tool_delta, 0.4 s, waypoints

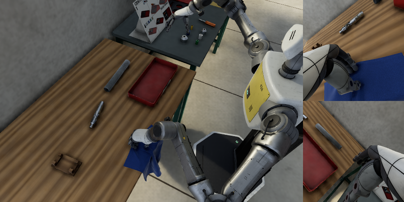R 192 734 1117, 0 100 0, -98 0 17, 104, tips 9 -10 133, 25 112 135, 7 113 135, -11 113 131. L -2 967 496, 4 100 -1, 95 -4 -30, 28, tips 15 -27 134, 24 -70 134, 6 -72 135, -12 -74 132. Base. Camera 1803, 4 78 62, 100 -5 0

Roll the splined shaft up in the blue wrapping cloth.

R500500500 L513449502499500501506t500501500i501491502m500496502r500500500 B500500500
